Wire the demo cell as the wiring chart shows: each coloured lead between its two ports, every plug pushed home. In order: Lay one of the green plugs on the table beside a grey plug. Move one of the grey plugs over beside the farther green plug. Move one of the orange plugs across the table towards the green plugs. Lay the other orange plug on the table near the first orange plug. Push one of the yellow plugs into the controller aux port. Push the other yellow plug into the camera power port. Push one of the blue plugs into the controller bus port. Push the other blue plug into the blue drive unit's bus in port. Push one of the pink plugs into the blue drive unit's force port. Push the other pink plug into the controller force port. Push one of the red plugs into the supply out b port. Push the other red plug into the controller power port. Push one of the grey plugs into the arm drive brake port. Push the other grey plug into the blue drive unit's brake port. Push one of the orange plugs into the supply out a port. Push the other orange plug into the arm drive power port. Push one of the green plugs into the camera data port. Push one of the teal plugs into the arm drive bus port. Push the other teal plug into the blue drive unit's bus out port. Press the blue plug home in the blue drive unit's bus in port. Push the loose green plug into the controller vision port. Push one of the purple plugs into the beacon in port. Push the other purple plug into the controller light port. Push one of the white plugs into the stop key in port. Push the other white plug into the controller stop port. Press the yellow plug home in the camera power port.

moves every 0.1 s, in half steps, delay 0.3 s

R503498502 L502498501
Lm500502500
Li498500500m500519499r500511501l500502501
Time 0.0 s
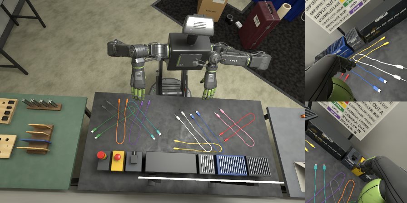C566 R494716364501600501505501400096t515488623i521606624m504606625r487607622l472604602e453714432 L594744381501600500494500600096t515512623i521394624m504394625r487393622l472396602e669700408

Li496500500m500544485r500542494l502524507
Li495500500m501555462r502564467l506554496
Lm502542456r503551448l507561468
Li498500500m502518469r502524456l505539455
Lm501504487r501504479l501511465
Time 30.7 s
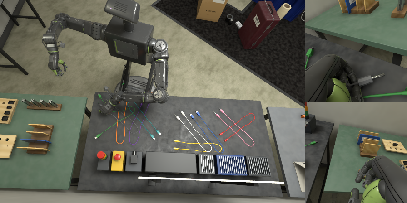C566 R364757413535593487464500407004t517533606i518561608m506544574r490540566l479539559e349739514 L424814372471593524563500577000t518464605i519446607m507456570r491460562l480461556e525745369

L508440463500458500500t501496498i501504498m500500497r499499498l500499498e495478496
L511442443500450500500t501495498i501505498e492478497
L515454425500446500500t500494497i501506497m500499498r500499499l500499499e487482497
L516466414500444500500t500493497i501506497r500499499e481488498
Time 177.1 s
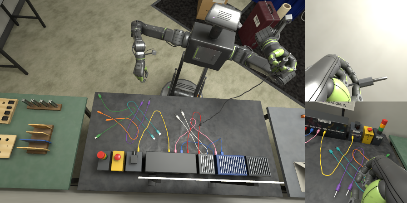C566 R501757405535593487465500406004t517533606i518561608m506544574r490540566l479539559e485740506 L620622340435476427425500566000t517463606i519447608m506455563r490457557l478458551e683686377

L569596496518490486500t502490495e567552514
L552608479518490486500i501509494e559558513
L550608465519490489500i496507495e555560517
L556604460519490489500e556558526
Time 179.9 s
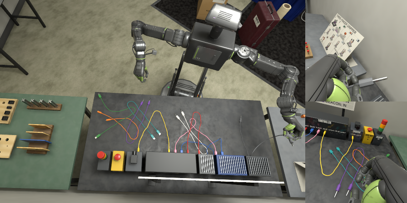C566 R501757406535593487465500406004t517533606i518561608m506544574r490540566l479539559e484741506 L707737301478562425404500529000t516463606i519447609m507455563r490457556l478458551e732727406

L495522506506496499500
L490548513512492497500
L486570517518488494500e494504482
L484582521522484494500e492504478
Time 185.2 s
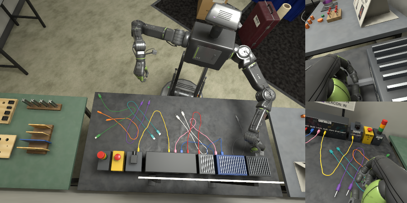C566 R501757406535593487465500406004t517533606i518561608m506544574r490540566l479539559e484740506 L696804292506593463401500484000t516461606i520446609m507455563r490457556l478458551e697745373

L501482516t501506502i499493500m500500506
L501468521500502500500t500503501m500500504r500500502l500500502
L503464525500510500500t500501500i499499500r500500502
L501468528500520500500r500500502
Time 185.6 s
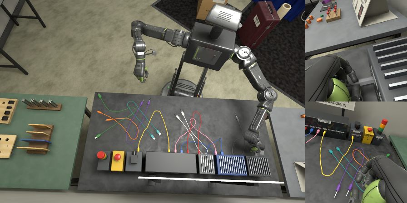C566 R501757405535593487465500406004t517533606i518561608m506544574r490540566l479539559e485740506 L696804292505593462401499485000t517464606i519442608m507456570r490459561l479461556e699744374

L502472530500536500500r500500502l501500502
L501474531500552500500r500500502
L501476538500568500500r500500502
L497476546500580500500
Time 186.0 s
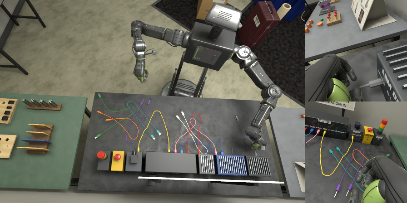C566 R501757405535593487465500406004t517533606i518561608m506544574r490540566l479539559e485741506 L696798297503592462400500490005t518467607i518438608m507456574r490459563l478461558e707741378

L496480550500586500500
L494486554499588502500
L491490554499592502500
L491492554500590500500
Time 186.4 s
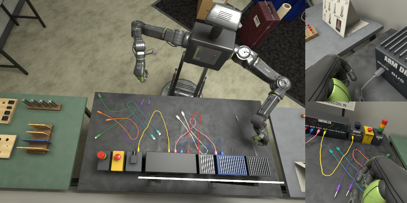C566 R501757405535593487465500406004t517533606i518561608m506544574r490540566l479539559e485741506 L695792306485593466408500540005t518468606i518438608m507456574r490459566l479461559e723736393

L493494545500578500500
L495498536499566502500
L494500531499558502500
L494502531499556502500
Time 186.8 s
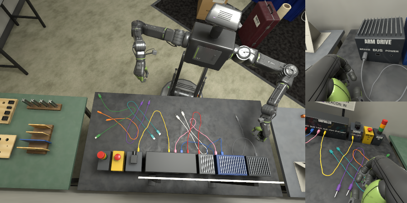C566 R502757406535593487465500406004t517533606i518561608m506544574r490540566l479539559e485740506 L692791318467593483453499588005t518468606i518438608m507456574r490459566l479461559e734729412

L495502532500556500500
L495502532498556499500
L491506534498562499500
L488508539500570500500
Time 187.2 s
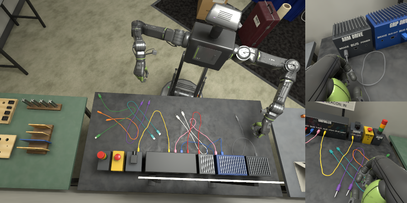C566 R501757406535593487465500406004t517533606i518561608m506544574r490540566l479539559e484740506 L690791327462593500497499600005t518468606i518438608m507456574r490459566l479461559e737726418

L485512542500578500500
L486516545500584500500
L486522545500586500500
L488526539500578500500e479518448
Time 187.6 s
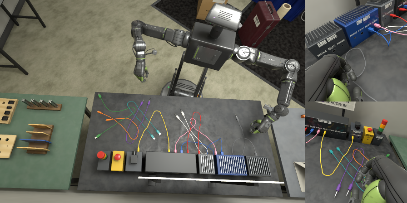C566 R502757406535593487465500406004t517533606i518561608m506544574r490540566l479539559e484740506 L689792335467593516542499591005t518468606i518438608m507456574r490459566l479461559e736727417

L489528530500568500500e475516450
L494522518500554500500e476514456
L496528512500538500500
L497542508500520500500
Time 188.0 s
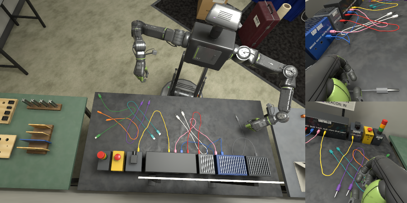C566 R502757405535593487465500406004t517533606i518561608m506544574r490540566l479539559e485740506 L687797345481593533586500551005t518468606i518438608m507456574r490459566l479461559e732731408

L499546507
L501526506
L500506503498500499500
hold
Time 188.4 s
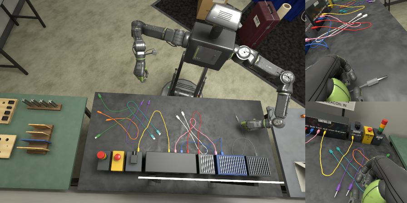C566 R501757405535593487465500406004t517533606i518561608m506544574r490540566l479539559e485740506 L686804348491593537597500523005t518468606i518438608m507456574r490459566l479461559e728734400

hold
hold
hold
L498498499
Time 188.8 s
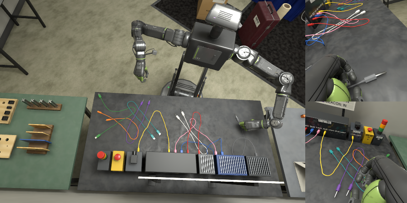C566 R501757405535593487465500406004t517533606i518561608m506544574r490540566l479539559e485740506 L686808348491593536597500523005t518468606i518438608m507456574r490459566l479461559e728735400

hold
L497496500
hold
L500498500
L499500502
L489510511
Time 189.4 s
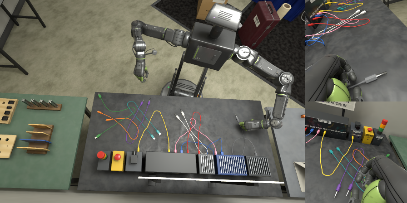C566 R501757405535593487465500406004t517533606i518561608m506544574r490540566l479539559e485740506 L686807348491593536597500523005t518468606i518438608m507456574r490459566l479461559e728735400

L477524523500502500500
L478534521
L490536510500502500500
L497524500
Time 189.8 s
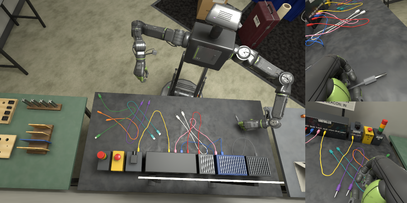C566 R501757405535593487465500406004t517533606i518561608m506544574r490540566l479539559e485740506 L684809350492593536597500523005t518468606i518438608m507456574r490459566l479461559e728736400

L500508500
hold
hold
Lt500495500i501505500
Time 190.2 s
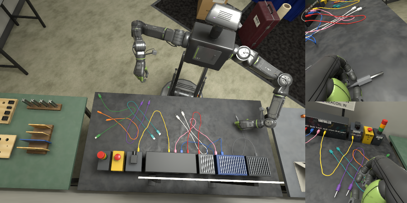C566 R501757405535593487465500406004t517533606i518561608m506544574r490540566l479539559e485740506 L682815351492593536598500522005t518467606i518439608m507456574r490459566l479461559e727738399

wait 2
Lt499500500i500505500
Li500502499
Lt500498498i501504498m500500497r500500498l500500498
Lt501493496i502507496r500500497
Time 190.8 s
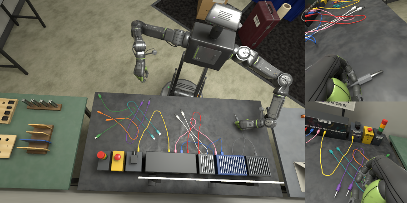C566 R501757405535593487465500406004t517533606i518561608m506544574r490540566l479539559e485740506 L682815352492593536598500522000t518463606i519443608m507456574r490459566l479461559e727738399

Lt501496498i501505498m500500497l501500497
L500496500t500497499i500503499m500500497r500500497
L500488500m500500497r500500497l501500498
L500474500m500500497l500500498
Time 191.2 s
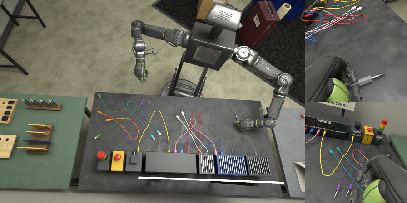C566 R501757405535593487465500406004t517533606i518561608m506544574r490540566l479539559e485740506 L682815352492593536598500522000t518463605i520446607m507456572r490459564l479461558e727738399

L500458503500498500500m500500497r500500497l500500498
L501448506500488500500
L499446507502472501500i500504499m500500497r500499497l500499498
L502446514502456501500
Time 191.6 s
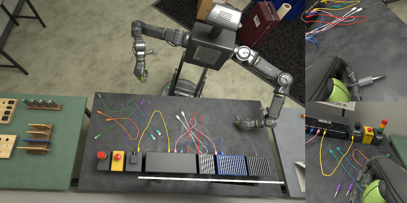C566 R501757405535593487465500406004t517533606i518561608m506544574r490540566l479539559e485740506 L682813351492593536598500522000t518463605i519446607m507456568r490460561l479461555e728737400

L502442527500444500500
L501442541500434500500t501496499i501504498m500499498r499499499l500499499
L500456558500430500500t501495499
L495472565502432501500t501494498i501505497r499499499l500499499e519452619
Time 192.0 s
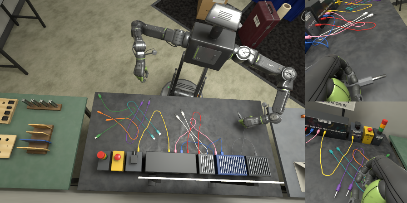C566 R501757405535593487465500406004t517533606i518561608m506544574r490540566l479539559e485740506 L682802353485593535592500540000t517463605i519446608m507456565r491459558l479460553e733731409

L485486555502436501500t501493497i501506496r500499499
L478496538499440502500t501492496i501507495
L479498511499452502500i502508495r500499499l500500499
L482498484500464503500t501491496i502509495
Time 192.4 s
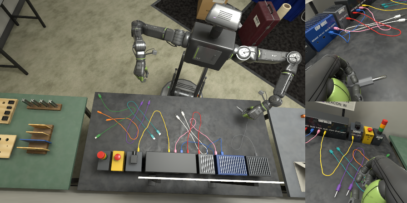C566 R502757406535593487465500406004t517533606i518561608m506544574r490540566l479539559e484741505 L681793364471593523561499579000t518463606i519446608m507455563r490458557l478459552e739720433

L482500471503470502500t501492497i501508496e498492473
L482500471502470501500t501495498i499505497e504520482
L483498466502466501500t501496498i499504497e507546488
L482498455500454500500e507562478
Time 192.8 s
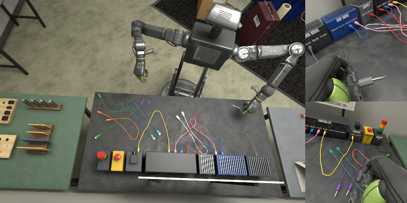C566 R501757406535593487465500406004t517533606i518561608m506544574r490540566l479539559e484741505 L677792367465593510529500596000t517462606i521447608m507455563r490457556l478458551e738710438

L479498446501446498500e501560453
L476498436500438500500t501495498i501506497
L476498430500432500500t501494497i501507496
L475498428500428500500t502493497i502508496
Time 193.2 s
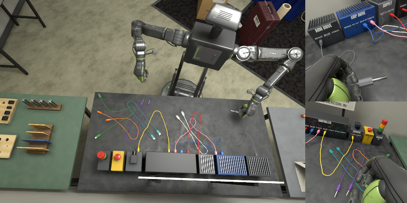C566 R502757406535593487465500406004t517533606i518561608m506544574r490540566l479539559e485740506 L673792359462593502502499600000t517462606i519446608m507455563r490457556l478458551e739719434

L472498428500428500500t502492496i502508495
L472502428501428498500t502491496i502509495
L474502429501428498500t502491495i501509494
L473506431501428498500e407532385
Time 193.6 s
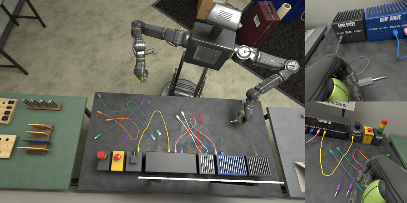C566 R501757406535593487465500406004t517533606i518561608m506544574r490540566l479539559e485740506 L668792344466593484455499589000t517462606i519446608m507455563r490457556l478458551e735728414

L473508431501428498500e399526396
L476512433501430498500e396524412
L478516437503432500500
L482516448502442501500
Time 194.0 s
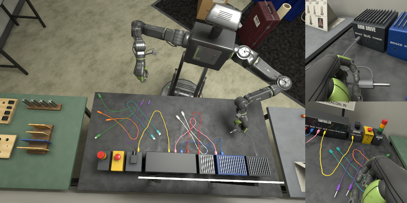C566 R501757405535593487465500406004t517533606i518561608m506544574r490540566l479539559e485740506 L663792327479592468416499554000t517461606i524448608m507455563r490457556l478458551e719736388

L486518459500454500500
L494526462498472499500
L497532462500488500500
L501524476
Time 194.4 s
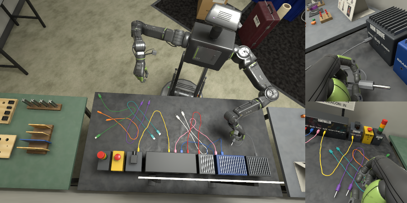C566 R501757405535593487465500406004t517533606i518561608m506544574r490540566l479539559e484741505 L659795313496593463400499508000t517461605i525448608m507455563r490457556l478458551e698742372

L502508491
Lt502492496i496506496
L500498503t501495498i495504498
Lt501497499i495503498
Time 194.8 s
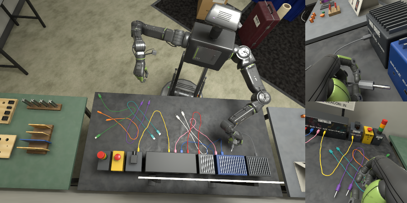C566 R501757405535593487465500406004t517533606i518561608m506544574r490540566l479539559e485741506 L658801305502593463400500494000t517461605i525448608m507455563r490457556l478458551e688745369

Li498505498
Lt502496498
Li501505497r500500501
L502502497501496498500
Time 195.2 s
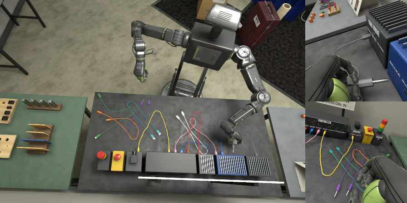C566 R501757405535593487465500406004t517533606i518561608m506544574r490540566l479539559e485741506 L658802305502593463400500495000t516462606i519446608m507455563r490457556l478458551e688745369

L504510485508486499500
L503514480510482500500
L502506481
L501500486502496501500
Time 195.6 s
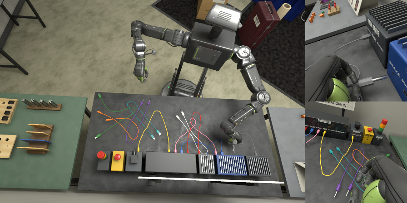C566 R501757405535593487465500406004t517533606i518561608m506544574r490540566l479539559e485741506 L658802305503593463400500494000t516462606i519447609m507455563r490457556l478458551e687746369

L504496485l501500501
L503496487500500500500
L502498491
hold
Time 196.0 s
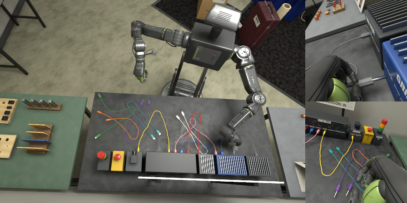C566 R501757405535593487465500406004t517533606i518561608m506544574r490540566l479539559e485741506 L658804301505595468401501485000t516462606i519447608m507455563r490457557l478458551e680746367

hold
hold
L503498502
hold
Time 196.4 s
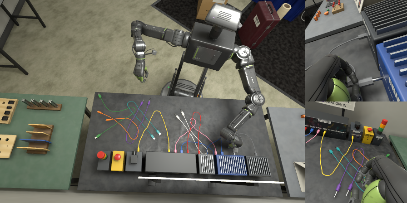C566 R501757405535593487465500406004t517533606i518561608m506544574r490540566l479539559e485741506 L658804299505595469401501485000t516462606i519447608m507455563r490457557l478458552e678746366

L505498504
hold
hold
hold
L502498491497500500500m500500501
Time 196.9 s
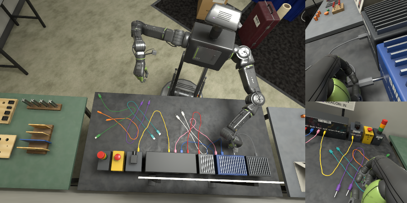C566 R501757405535593487465500406004t517533606i518561608m506544574r490540566l479539559e485741506 L658804299505595469401501485000t516462606i519447608m507455563r490457557l478458552e679746366

L499498482494500501500
L498498480494500501500
L496496482493500499500
L499498482493500499500t502495498i501506497
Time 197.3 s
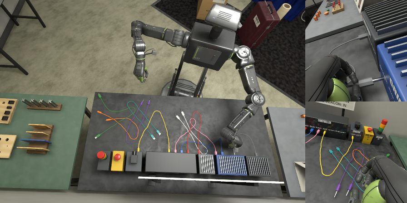C566 R501757405535593487465500406004t517533606i518561608m506544574r490540566l479539559e485741506 L658804298505595468401501485000t516462606i519447608m507455563r490457557l478458552e678746366

L499498482t502494498
Li501507496m500500499r500500499
L501496486t503494497i502508496l500500499
hold
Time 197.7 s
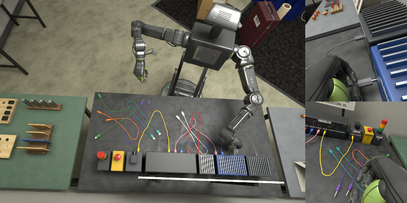C566 R501757406535593487465500406004t517533606i518561608m506544574r490540566l479539559e484741505 L658804295506593464401500485000t516462606i519446608m507455564r490457557l478458552e676747366

hold
hold
L497496488
L496494482
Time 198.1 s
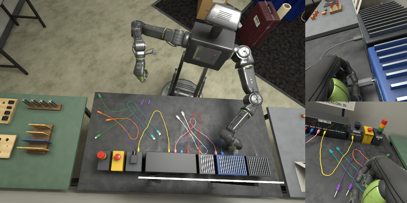C566 R501757406535593487465500406004t517533606i518561608m506544574r490540566l479539559e484741505 L658804294506593464401500485000t516462606i520446609m507455563r490457556l478458551e675747366

L496494482
Le490490497
L497494488496502502500
hold
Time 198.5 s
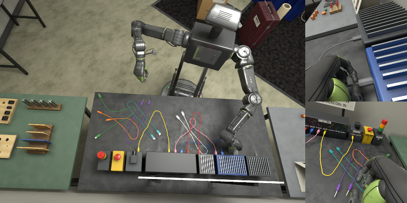C566 R501757406535593487465500406004t517533606i518561608m506544574r490540566l479539559e484741505 L658804293506593464401500484000t517462606i520446609m507455563r490457556l478459551e673746365

hold
L500496497
L504498505t502497498i500505497m500500502r500501502l500501501
L502498507t501502499i499499498m500501507r500503504l501502505
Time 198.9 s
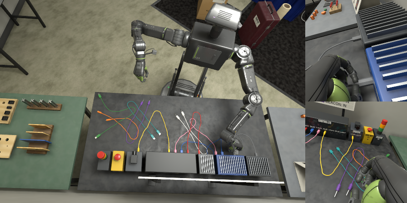C566 R501757406535593487465500406004t517533606i518561608m506544574r490540566l479539559e484740506 L658804293506593463401500485000t517462606i520446609m507455563r490457556l478459551e674746365

L501496508t500505500i498494499r500502508l501503506
L499482517t500505501i498493500m499500506r500501507l501501507
L499464527500502500500t500504501i498494500m499500506
L488450541500508500500i499497500m500500502r500500502
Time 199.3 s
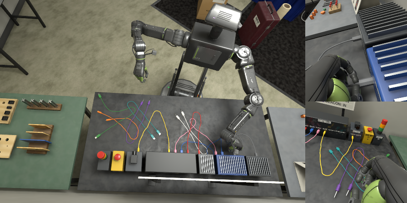C566 R501757405535593487465500406004t517533606i518561608m506544574r490540566l479539559e485740506 L658804293505592462401500485000t517462606i520446608m507456565r490458558l478460552e676746365

L473448555500518500500i500499500m500500502r500500501l500500501
L447454568500530500500i500501500m500500501r500500501e532478505
L423466579501536498500
L405482583501540498500
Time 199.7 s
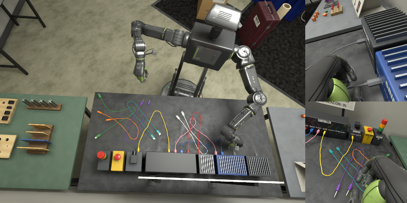C566 R501757405535593487465500406004t517533606i518561608m506544574r490540566l479539559e485741506 L656798299504592462401499488005t517467606i518438608m506456573r490460565l479461559e681744366

L396494581502544501500
L393500582502544501500e468510493
L395502580500544500500e450506489
L392504581501544498500e443506489
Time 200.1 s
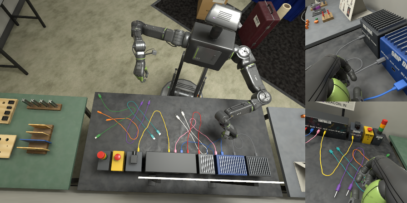C566 R501757405535593487465500406004t517533606i518561608m506544574r490540566l479539559e484741506 L640790315495592462401500513005t517468606i518439608m506457574r490460566l479461560e685741367

L392506581502544501500e436510491
L393506579502544501500e432510493
L393504579500544500500e425508495
L394504577500544500500e423506498
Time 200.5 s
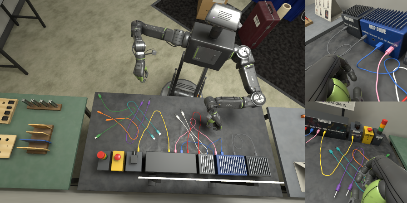C566 R501757405535593487465500406004t517533606i518561608m506544574r490540566l479539559e485740506 L616791332483593466411500545005t517468606i518439608m506457574r490460566l479461560e675743365

L395504576500542500500e422504503
L401504575500540500500e421504507
L408502570502538501500e429504510
L425502558502532501500e441502510
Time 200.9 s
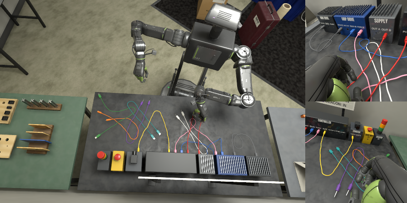C566 R501757405535593487465500406004t517533606i518561608m506544574r490540566l479539559e484740505 L595792347475593473427500568005t517468606i518439608m506457574r490460566l479461560e660745364

L443500544500524503500e454498510
L470500522499514502500
L492498507
hold
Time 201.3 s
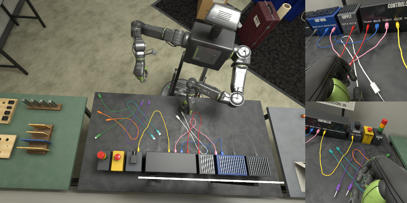C566 R501757405535593487465500406004t517533606i518561608m506544574r490540566l479539559e484740505 L571794364468593482452500588005t517468606i518439608m506457574r490460566l479461560e644746366

hold
hold
hold
B501498499
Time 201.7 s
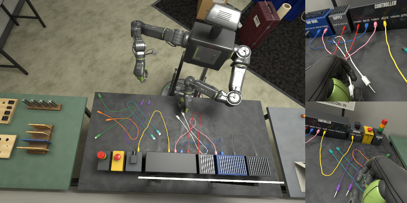C566 R501757405535593487465500406004t517533606i518561608m506544574r490540566l479539559e484740505 L567794367466593484458500591005t517468606i518439608m506457574r490460566l479461560e641745367

B505493497
B511485494
L497500500 B517477491
B522470487
